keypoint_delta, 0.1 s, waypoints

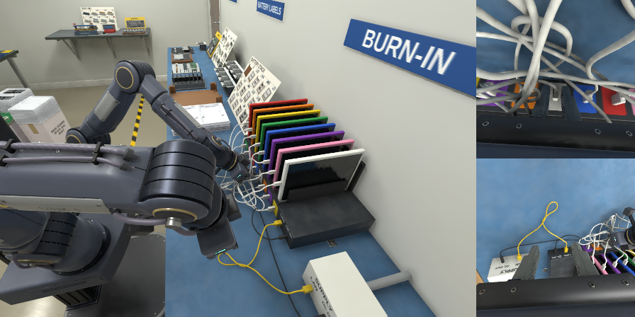R -24 375 234, 15 94 32, -36 -25 90, 50. L 70 573 583, 69 70 17, -24 0 97, 17. Base. Camera 607, 1 64 77, 100 -1 0

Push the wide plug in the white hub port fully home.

R500500500 L500500500502500494499500506
